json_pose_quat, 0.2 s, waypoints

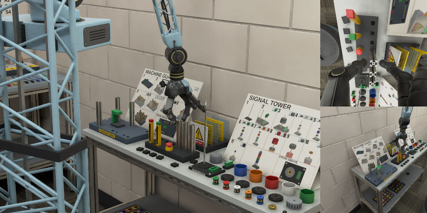R 692 -108 156, 7 -3 -100, 93 -36 8, 32, tips 0 -29 176, 30 123 158, 0 26 178, -30 123 158. Camera -1179 -1018 802, 85 45 -28, 47 -88 0
{"arm": {"position": [0.692, -0.108, 0.156], "rotation": [0.033, 0.824, 0.565, 0.021], "gripper": 0.032, "thumb": [0.000, -0.029, 0.176], "index": [0.030, 0.123, 0.158], "middle": [0.000, 0.026, 0.178], "ring": [-0.030, 0.123, 0.158]}}

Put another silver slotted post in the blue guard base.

{"arm": {"position": [0.692, -0.109, 0.146], "rotation": [0.036, 0.824, 0.565, 0.023], "gripper": 0.017, "thumb": [0.000, -0.020, 0.176], "index": [0.030, 0.125, 0.157], "middle": [0.000, 0.020, 0.178], "ring": [-0.030, 0.125, 0.157]}}
